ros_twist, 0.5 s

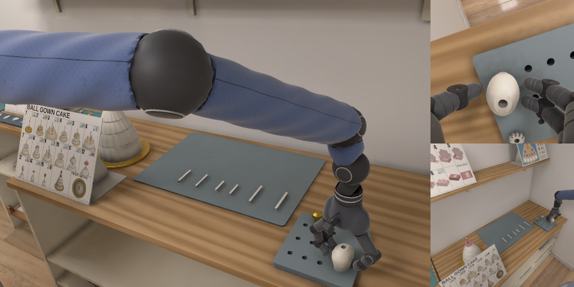R 574 -959 51, 0 0 -100, 35 94 0, 60, tips 0 -42 167, 15 41 169, -15 40 169. Base. Camera -149 -1113 788, 72 49 -49, 52 -85 -10

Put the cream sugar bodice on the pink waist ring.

twist: {linear: {x: -0.002, y: 0.000, z: -0.001}, angular: {x: 0.00, y: 0.00, z: 0.00}}
gripper: {position: 0.049}
thumb: {thumb_x: 0.000, thumb_y: 0.009, thumb_z: -0.013}
index: {index_x: 0.000, index_y: -0.012, index_z: -0.017}
middle: {middle_x: 0.000, middle_y: -0.013, middle_z: -0.016}
cmd_vel: {linear: {x: 0.000, y: 0.000}, angular: {z: 0.000}}
